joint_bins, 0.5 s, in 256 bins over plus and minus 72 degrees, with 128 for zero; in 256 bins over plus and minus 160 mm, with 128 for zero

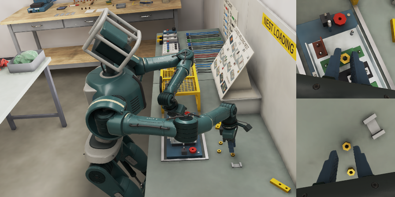R joints 92 15 -108 73 -91 72 -103, 558 -68 49, 13 -4 -99, -30 -95 0, 29. L joints 93 17 -107 129 77 -112 173, 319 132 98, 30 52 -80, 87 -50 0, 19. Torso joints 377. Base. Camera 381 -1114 986, -15 84 -52, 99 11 -11

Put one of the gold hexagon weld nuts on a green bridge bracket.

126 127 127 126 127 127 129 68 127 127 128 127 127 128 128 0 128 128 128 128
